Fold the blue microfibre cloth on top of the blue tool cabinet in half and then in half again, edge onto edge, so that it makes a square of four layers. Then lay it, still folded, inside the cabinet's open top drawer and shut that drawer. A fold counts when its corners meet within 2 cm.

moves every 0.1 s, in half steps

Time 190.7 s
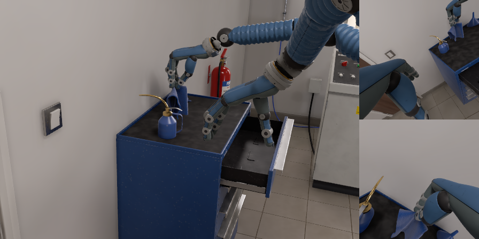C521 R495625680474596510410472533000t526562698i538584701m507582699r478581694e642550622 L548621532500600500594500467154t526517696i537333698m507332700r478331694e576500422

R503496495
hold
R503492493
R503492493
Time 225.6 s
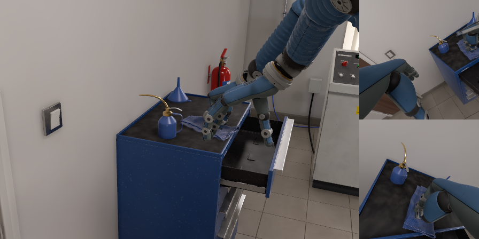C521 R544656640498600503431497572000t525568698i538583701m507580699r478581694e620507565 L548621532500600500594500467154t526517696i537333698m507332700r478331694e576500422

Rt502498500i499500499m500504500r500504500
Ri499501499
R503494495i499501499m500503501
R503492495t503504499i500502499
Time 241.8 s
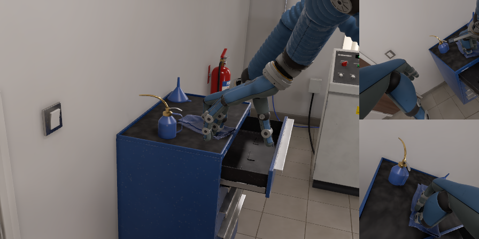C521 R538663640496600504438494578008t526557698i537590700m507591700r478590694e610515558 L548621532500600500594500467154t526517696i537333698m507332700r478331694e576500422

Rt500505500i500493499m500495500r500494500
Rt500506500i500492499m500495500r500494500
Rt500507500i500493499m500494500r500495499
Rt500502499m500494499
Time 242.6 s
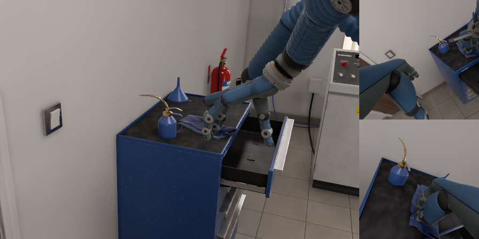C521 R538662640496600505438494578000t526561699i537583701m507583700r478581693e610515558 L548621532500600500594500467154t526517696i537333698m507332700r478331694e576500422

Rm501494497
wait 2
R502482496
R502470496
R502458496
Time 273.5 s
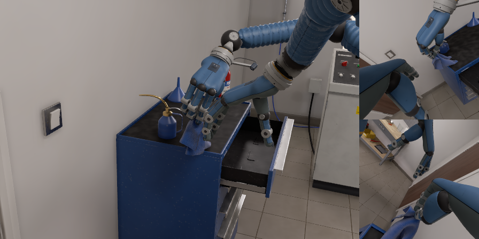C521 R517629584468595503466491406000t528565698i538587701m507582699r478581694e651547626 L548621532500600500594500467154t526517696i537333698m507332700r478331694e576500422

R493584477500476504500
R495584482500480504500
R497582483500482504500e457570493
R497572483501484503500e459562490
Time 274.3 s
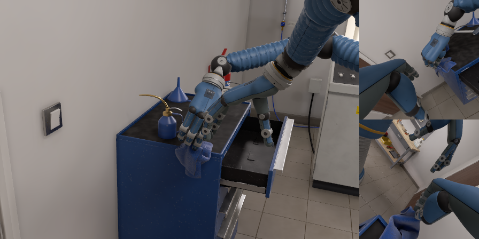C521 R515651580465594497484491402000t528565698i538587701m507582699r478581694e642562625 L548621532500600500594500467154t526517696i537333698m507332700r478331694e576500422

hold
hold
hold
hold
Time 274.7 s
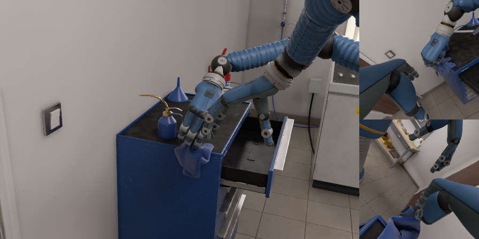C521 R515650580465594497484491402000t528565698i538587701m507582699r478581694e642562625 L548621532500600500594500467154t526517696i537333698m507332700r478331694e576500422

R504498497
R504500500
hold
hold
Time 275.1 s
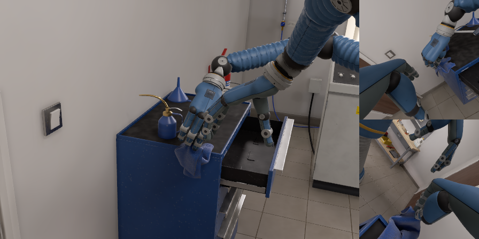C521 R515651580465594497484491402000t528564698i538587701m507582699r478581694e642563625 L548621532500600500594500467154t526517696i537333698m507332700r478331694e576500422

hold
hold
hold
hold
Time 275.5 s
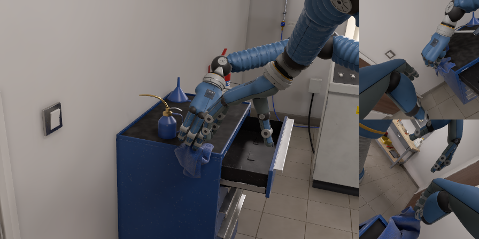C521 R515651580465594497484491402000t528564698i538587701m507582699r478581694e642563625 L548621532500600500594500467154t526517696i537333698m507332700r478331694e576500422

hold
hold
hold
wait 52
R505480504501502498500 L501498503506496501500t500492502i500508501m500508500r500508500
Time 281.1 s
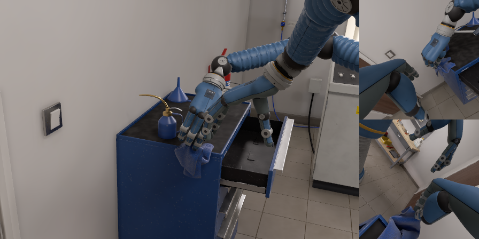C521 R515651580465594497484491402000t528564698i538587701m507582699r478581694e642563625 L548621532500600500594500467154t526517696i537333698m507332700r478331694e576500422

R507464512500506496500 L500498509513492501500t500489502i500511501m500512500r500512500
R511442523499512493500 L500500520523488502500t500490501i500513500m500512500r500512500
R515430529497514492500 L499500526530484503500t500489500i500512500m500512500r500512500
R519420535498518490500 L499504530537482502500t500490499i500512500m500512500r500512500
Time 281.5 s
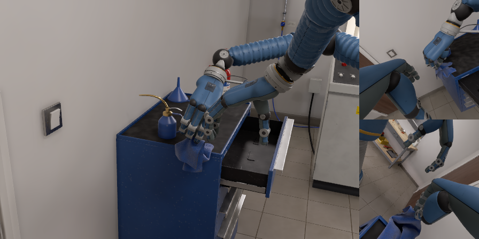C521 R517643584468595498478491403000t528564698i538587701m507582699r478581694e644558626 L547621536499599511596504473130t527504698i537349700m507347700r478346694e576500422

R519414540498520490500 L496504531539480503500t500489500i500513500m500512500r500512500
R520412542497522488500 L496506531539480503500t500489500i500512500m500512500r500512500
R519412544497524488500 L496504531539478503500t500488500i500512500m500512500r500512500
R519420544497528488500 L498504532539478503500t500489500i500512500m500512500r500512500
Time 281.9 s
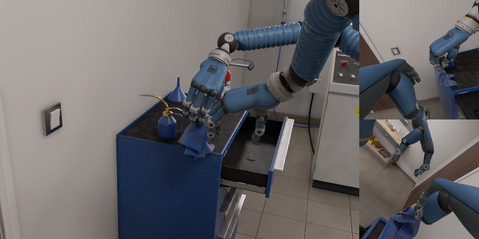C521 R520629592474596500465490407000t528564698i538587701m507582699r478581694e650550627 L546622543495594533599510487099t527489698i537366700m507363700r478363694e575502424

R520428542496530489500 L500506533539478503500t500490500i500512500m500512500r500512500
R520440538494532489500 L500506533539480503500t500490500i500512500m500512500r500512500
R519444535493532490500 L500506533539480503500t500490500i500511500m500512500r500512500
R520450533493532490500e521484503 L497508534539480503500t500490500i500505500m500505500r500505500
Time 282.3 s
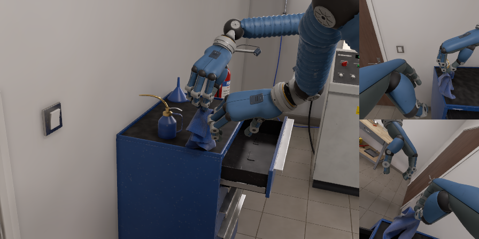C521 R524618600480598500447490416000t528564698i538587701m507582699r478581694e656543627 L545623551488584553599513503070t527476698i537381700m507379700r478378694e571508428

R518452533495532491500 L500510533539478503500t500490500i500503500m500505500r500505500
R518456533494532493500 L499508535539478503500t500499500i500503500m500502500
R516460532494532493500 L501508536540478503500t500490498i500509499m500506499
R519464531494532493500 L499508535540480503500t500498500i500501500m500501500
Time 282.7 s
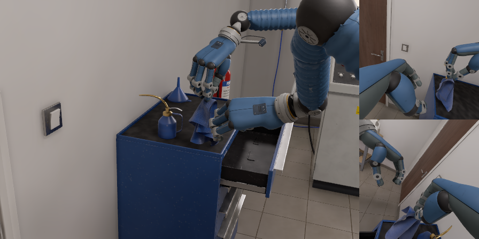C521 R527611606485599499431489428000t528564698i538587701m507582699r478581694e662539628 L544624559479569569598511518056t527468698i537387699m507384699r478383694e568517437

R518466528494532493500 L499510535539480503500t500487498i500504499m500504499
R516466527494530493500 L498510537539478503500t500502501i500495501m500499501
R517466525494530493500 L499510539539478503500
R515470525496526494500 L500510538539480503500
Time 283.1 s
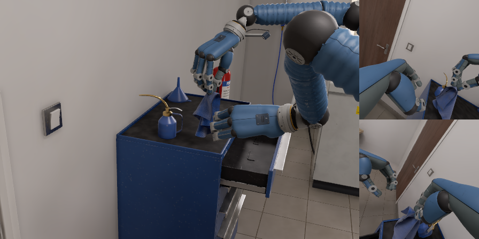C521 R530606611489599497418490443000t528564698i538587701m507582699r478581694e668534628 L543625566468551580594507533053t527464698i537385700m507385700r478383694e566529447

R514474522496524494500 L501508536534482503500i500499500m500499500
R510478516498518495500 L501506527528486502500
R508482511499514497500 L500504520520488500500
R506488505501508498500 L500500509511494501500
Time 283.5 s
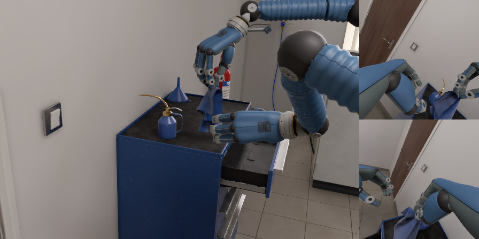C521 R531603615492600496411491455000t528564698i538587701m507582699r478581694e671531627 L543626573460536584590501543056t527466698i537385700m507384700r478383694e566540456

hold
L502496496502500501500
hold
R502496496
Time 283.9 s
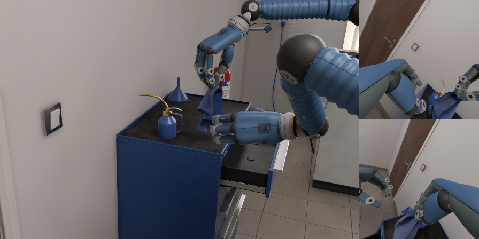C521 R532602616492600496411491456000t528564698i538587701m507582699r478581694e671530627 L543626573459534585590500544056t527466698i537384700m507384700r478383694e566541457

hold
hold
hold
R503496495500502500500
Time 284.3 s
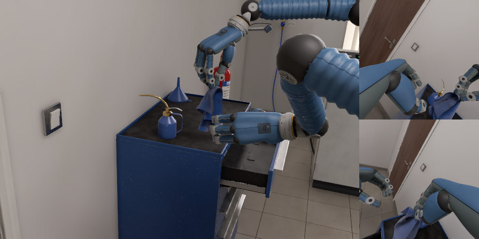C521 R532602616492600496411492456000t528564698i538587701m507582699r478581694e671530627 L543626573459534585590500544056t527466698i537384700m507384700r478383694e566541457

hold
hold
hold
hold
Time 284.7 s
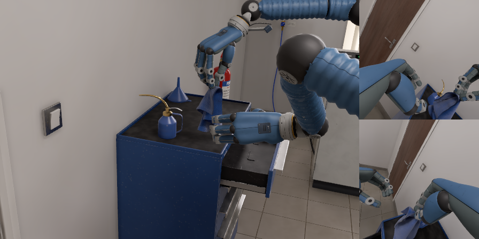C521 R532602616492600496410492457000t528564698i538587701m507582699r478581694e671530627 L543626573459534585590500544056t527466698i537384700m507384700r478383694e566541457

hold
hold
hold
hold
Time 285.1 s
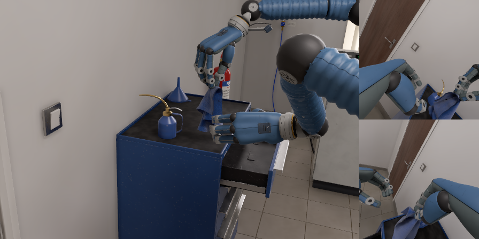C521 R532602616492600496410492457000t528564698i538587701m507582699r478581694e671530627 L543626573459534585590500544056t527466698i537384700m507384700r478383694e566541457

hold
hold
hold
hold
hold
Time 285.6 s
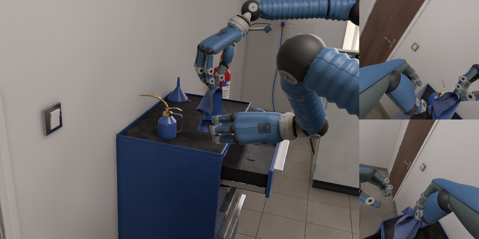C521 R532602616492600496410492457000t528564698i538587701m507582699r478581694e671530627 L543626573459534585590500544056t527466698i537384700m507384700r478383694e566541457

hold
hold
hold
hold
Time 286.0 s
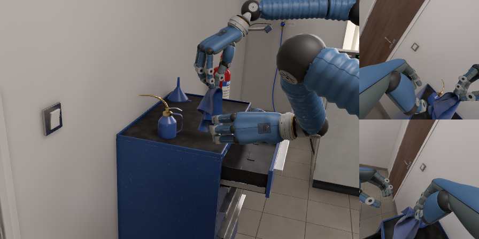C521 R532602616492600496410492457000t528564698i538587701m507582699r478581694e671530627 L543626573459534585590500544056t527466698i537384700m507384700r478383694e566541457

hold
hold
hold
hold
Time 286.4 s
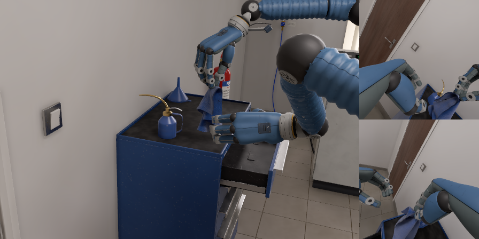C521 R532602616492600496410492457000t528564698i538587701m507582699r478581694e671530627 L543626573459534585590500544056t527466698i537384700m507384700r478383694e566541457

hold
hold
hold
hold
L493494515t500494500i500506500m500506500r500505500
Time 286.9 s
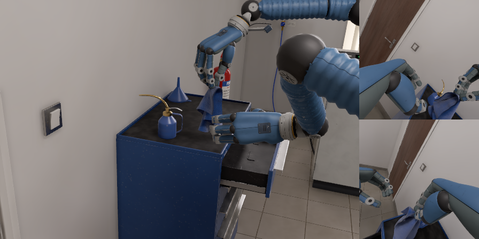C521 R532602616492600496410492457000t528564698i538587701m507582699r478581694e671530627 L543626573459534585590500544056t527466698i537384700m507384700r478383694e566541457

L485490533
L475486550i500506500m500506500r500505500
L471484557t500496500i500505500m500505500r500505500
L468486560t500496500r500505500
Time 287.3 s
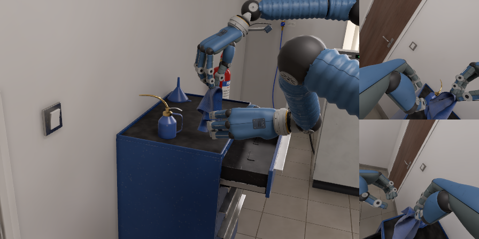C521 R532602616492600497410492457000t528564698i538587701m507582699r478581694e671530627 L539624581459534585590500544042t527460698i537392700m507392700r478390694e568543459

L468488558t500493499i500505499m500502499e498544519
L473492549t499498500i500501500m500501500e486560511
L477496540e487558509
L480498533e496546514
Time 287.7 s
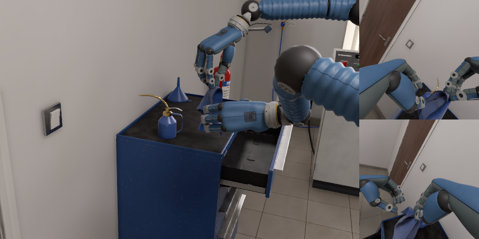C521 R532602616492600496410492457000t528564698i538587701m507582699r478581694e671530627 L533623591459535584590500544035t526456698i537395700m507394700r478393694e567549462

L483500527
L486502525502502501500
L485506524e499542513
L485508524e495552511
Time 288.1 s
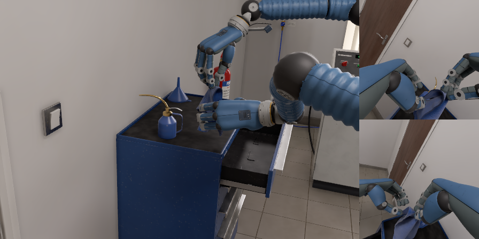C521 R532602616492600497410492457000t528564698i538587701m507582699r478581694e671530627 L530624597459534585590500543036t526456698i537394700m507394700r478393694e567553464

L483510523e495556511
L484508521e501548516
L487508518e507538519
L492504512e508528517
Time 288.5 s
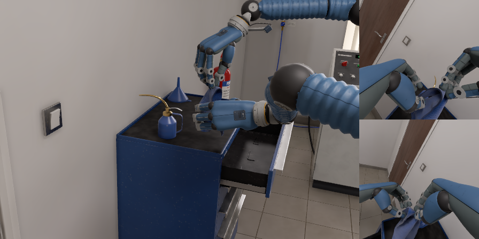C521 R532602616492600497410492457000t528564698i538587701m507582699r478581694e671530627 L527627601459534585590500543036t526456698i537394700m507394700r478393694e567560465

Le506520511
hold
hold
hold
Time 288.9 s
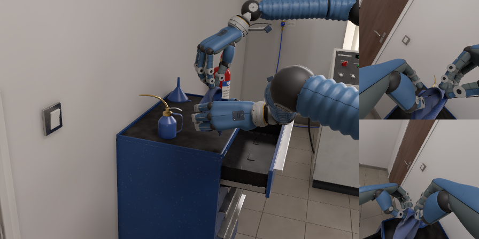C521 R532602616492600496410492457000t528564698i538587701m507582699r478581694e671530627 L526627602459534585590500543036t526456698i537394700m507394700r478393694e567561465

hold
hold
L503494495
hold
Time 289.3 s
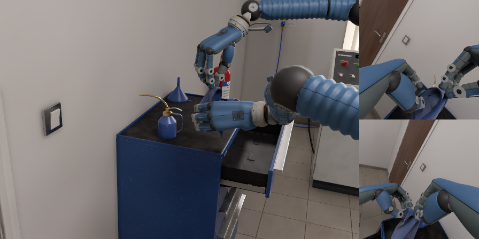C521 R532602616492600496410492457000t528564698i538587701m507582699r478581694e671530627 L526627602459534585590500543036t526456698i537394700m507394700r478393694e567561465

L503492493
hold
hold
hold
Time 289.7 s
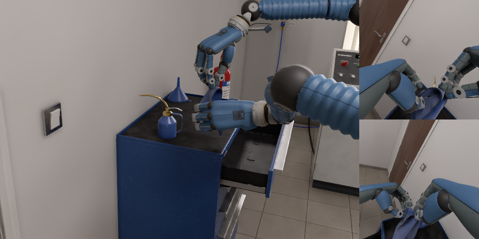C521 R532602616492600496410492457000t528564698i538587701m507582699r478581694e671530627 L526626602459534585590500543036t526456698i537394700m507394700r478393694e567560465

hold
hold
hold
hold
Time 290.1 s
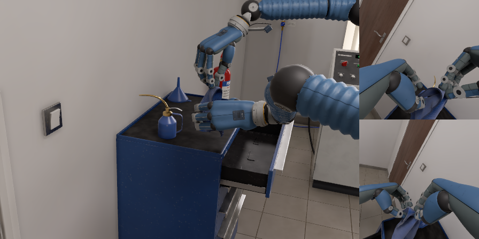C521 R532602616492600496410492457000t528564698i538587701m507582699r478581694e671530627 L526626602459534585590500543036t526456698i537394700m507394700r478393694e567560465

hold
hold
hold
hold
hold
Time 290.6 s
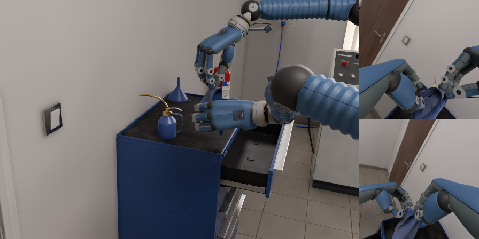C521 R532602616492600496410492457000t528564698i538587701m507582699r478581694e671530627 L526626602459534585590500543036t526456698i537394700m507394700r478393694e567560465

L503496499t500496500i500504500m500504500r500503500
L504496500t500495500i500506500m500506500r500505500
L506498501t500495500i500506500r500505500
L507498499t500495500i500506500m500506500r500505500
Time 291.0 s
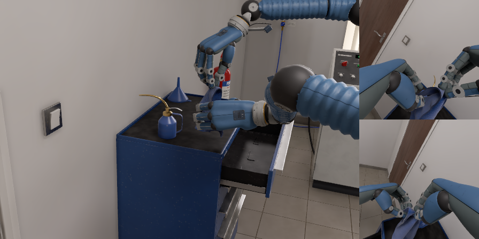C521 R532602616492600496410492457000t528564698i538587701m507582699r478581694e671530627 L527627602459534585590500543025t526451698i537401700m507400700r478398694e567561465

L506496501t500495500i500506500m500506500r500505500
L506496501t500495500i500506500m500506500r500505500
L506496501t500495500i500507500m500506500r500505500
L507498499t500495500i500507500m500506500r500505500
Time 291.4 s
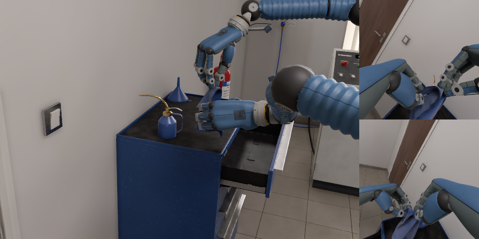C521 R532602616492600496410492457000t528564698i538587701m507582699r478581694e671530627 L528627603459534585590500543011t527445698i537409700m507408700r478405694e568561466

L505496498t500495500i500507500m500506500r500505500
Lt500495500i500507500m500506500r500505500
Lt500495500i500507500m500506500r500505500
Lt500494499i500507499m500506499r500505500
